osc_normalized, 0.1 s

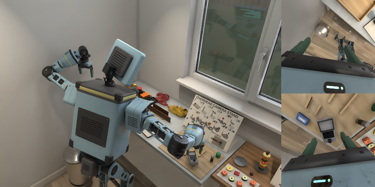R 197 -590 114, -1 -1 -100, 54 -84 1, 78. L 333 420 405, 0 1 -100, 1 -100 -1, 110. Base. Camera -996 -820 1370, 73 40 -55, 48 -88 0

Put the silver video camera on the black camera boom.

[0.001, 0.002, -0.017, 0.000, 0.000, 0.000, -0.42, 0.000, 0.000, 0.000, 0.000, 0.000, 0.000, -1.00, 0.000, 0.000, 0.000]
